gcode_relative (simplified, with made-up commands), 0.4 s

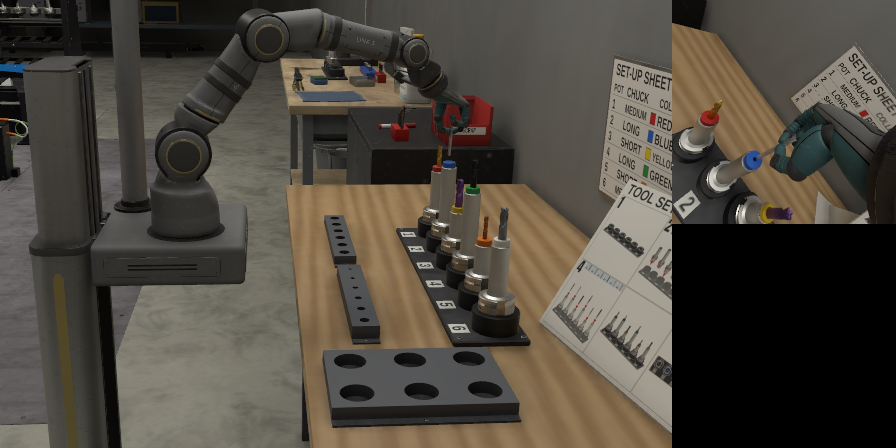R 618 165 271, 6 5 -100, 97 24 7, 0, tips 14 30 90, 16 45 92, 5 36 58. Base. Camera 211 -1543 616, 9 95 -30, 100 -9 2

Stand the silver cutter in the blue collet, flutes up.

G91 G1 X-0.2 Y0.4 Z-0.4
